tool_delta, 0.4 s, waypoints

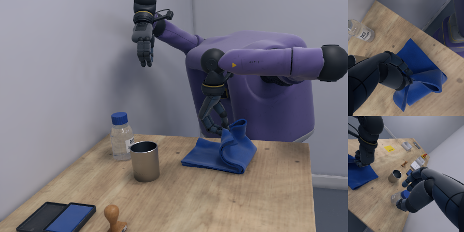R -96 196 1090, 0 100 0, -18 0 -98, 34, tips 17 16 105, 26 65 106, 7 65 106. L 110 385 939, 49 84 -23, 76 -54 -37, 0, tips 17 -32 105, 26 -45 106, 7 -45 106. Camera 478, -3 33 94, 100 8 0

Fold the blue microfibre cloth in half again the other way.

R500500500500500500499t500499500i500500500m500500500 L500432505481500500500t504470484i500519488m500511494
